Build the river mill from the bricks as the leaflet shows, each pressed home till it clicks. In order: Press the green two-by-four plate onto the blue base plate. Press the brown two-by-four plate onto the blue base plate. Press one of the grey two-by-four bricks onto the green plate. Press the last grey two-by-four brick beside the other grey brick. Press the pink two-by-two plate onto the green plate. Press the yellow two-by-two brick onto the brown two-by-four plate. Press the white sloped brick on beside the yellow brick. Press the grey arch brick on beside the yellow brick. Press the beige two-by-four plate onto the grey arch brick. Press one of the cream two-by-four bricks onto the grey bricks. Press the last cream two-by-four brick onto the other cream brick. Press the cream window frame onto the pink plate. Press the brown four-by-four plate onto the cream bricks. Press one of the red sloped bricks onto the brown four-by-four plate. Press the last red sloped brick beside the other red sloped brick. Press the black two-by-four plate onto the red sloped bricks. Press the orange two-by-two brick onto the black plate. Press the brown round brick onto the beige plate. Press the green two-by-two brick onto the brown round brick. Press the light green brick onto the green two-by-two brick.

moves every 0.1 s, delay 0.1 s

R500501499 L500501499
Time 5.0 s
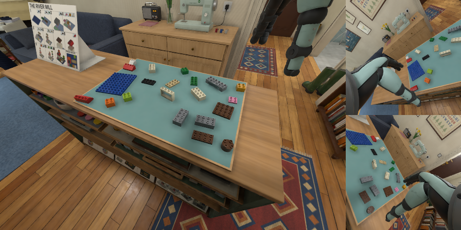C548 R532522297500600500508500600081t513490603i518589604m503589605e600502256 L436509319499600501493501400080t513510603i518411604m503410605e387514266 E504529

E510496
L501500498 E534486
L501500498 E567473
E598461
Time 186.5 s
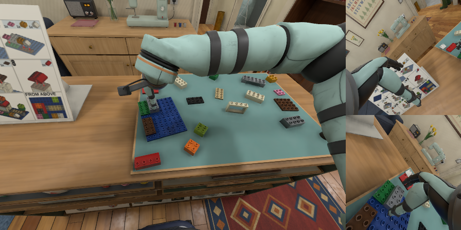C550 R485577328501600500468500595071t513498605i518581605m503581606e567524301 L418508304499600501514501401080t513510603i518411604m503410605e382513242 E491532

R502499500500497500500t500505500i500493501m500495500
R504499500500494500500t500511500i500487501m500489500
R504499500500492501500t500511500i500487500m500489500
R504499499500492501500t500511500i500490500m500488500
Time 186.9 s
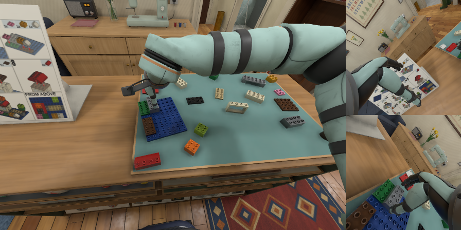C550 R486577328502600500462500593057t513504605i518572606m503574606e568524300 L418508304499600501514501401080t513510603i518411604m503410605e383513242 E491532

R504498499500492501500t500509500i500497500m500495500
R503499500499492501500t500503500i500496500m500494500
R502499500499494501500t500503500
R502499499500497500500i500497499m500497499
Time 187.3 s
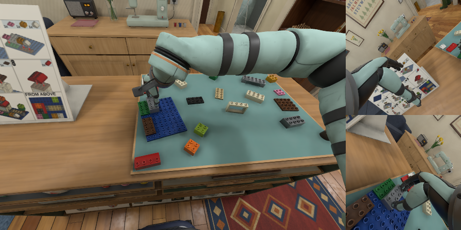C550 R487577329500600499451501587040t513513605i518566606m503566606e572526300 L418508304499600501514501401080t513510603i518411604m503410605e382513242 E491532

Rt500509499i500493499m500496499
Rt500501500i500499500m500499500
Ri500501500m500501500
Rt500497500
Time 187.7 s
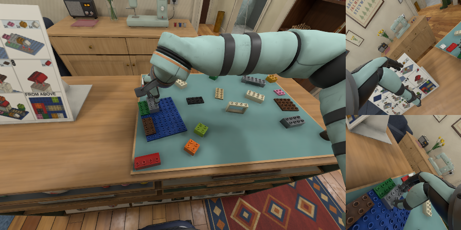C550 R487577329500600500450501586032t513517604i518561605m504562605e573527300 L418508304499600501514501401080t513510603i518411604m503410605e382513242 E491532

Ri500502500m500501500
R501499499
R501500499
R501501499
R501501499
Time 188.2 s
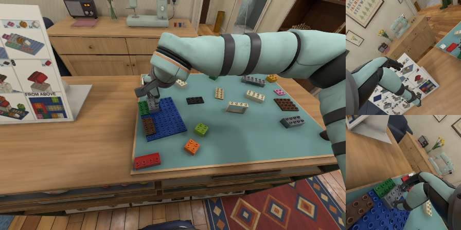C550 R487578329500600500450501587037t513515604i518564605m503564605e573527300 L418508304499600501514501401080t513510603i518411604m503410605e382513242 E491532

R501502499
R501503499
R501504499
R501505499
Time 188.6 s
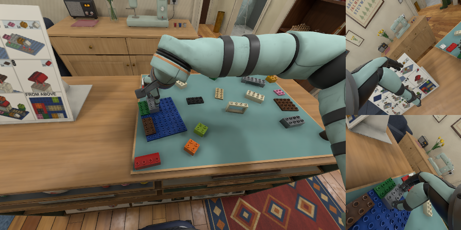C550 R487578329500600500450500587037t513515604i518564605m503564605e573527301 L418508304499600501514501401080t513510603i518411604m503410605e382513242 E491532

R501505499499500500500
R501506499
hold
hold
